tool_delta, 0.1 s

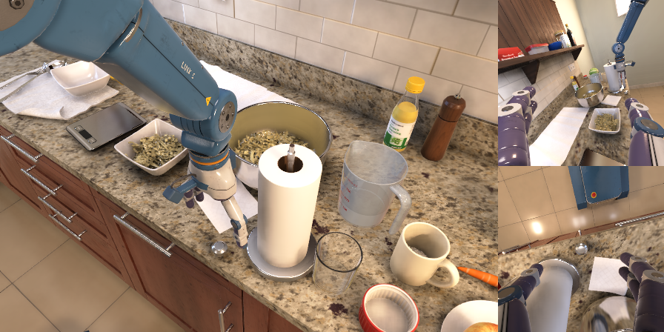R -61 521 408, 1 100 1, -69 0 72, 114, tips 0 -66 146, 12 65 147, -12 65 147. L -460 289 761, 97 6 -22, -22 40 -89, 126, tips 0 75 145, 12 -74 147, -12 -74 147. Camera 633, 0 69 72, 100 1 0

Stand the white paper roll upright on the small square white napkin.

R496496447501501505507t500496499i500503500m500503500 L500500501500500500500
